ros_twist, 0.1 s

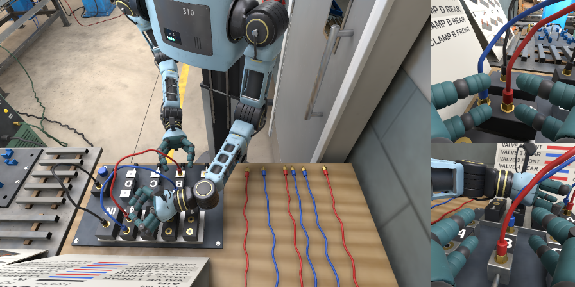R 360 100 946, 73 68 -1, 68 -73 8, 61, tips 18 -38 131, 19 39 131, -19 39 131, -19 -39 131. L 570 94 954, 68 -73 -10, -73 -68 0, 22, tips 19 19 109, 19 -19 109, -19 -19 109, -19 20 109. Base. Camera 670 483 1591, -52 -38 -77, -53 84 -6

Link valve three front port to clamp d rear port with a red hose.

right_twist: {linear: {x: -0.034, y: -0.027, z: 0.027}, angular: {x: 0.00, y: 0.00, z: 0.00}}
right_gripper: {position: 0.060}
right_thumb: {thumb_x: 0.000, thumb_y: 0.000, thumb_z: 0.000}
right_index: {index_x: 0.000, index_y: 0.000, index_z: 0.000}
right_middle: {middle_x: 0.000, middle_y: 0.000, middle_z: 0.000}
right_ring: {ring_x: 0.000, ring_y: 0.000, ring_z: 0.000}
left_twist: {linear: {x: -0.045, y: 0.132, z: -0.002}, angular: {x: 0.34, y: 0.50, z: 0.23}}
left_gripper: {position: 0.021}
left_thumb: {thumb_x: 0.000, thumb_y: 0.000, thumb_z: 0.000}
left_index: {index_x: 0.000, index_y: 0.000, index_z: 0.000}
left_middle: {middle_x: 0.000, middle_y: 0.000, middle_z: 0.000}
left_ring: {ring_x: 0.000, ring_y: 0.000, ring_z: 0.000}
cmd_vel: {linear: {x: 0.000, y: 0.000}, angular: {z: 0.00}}
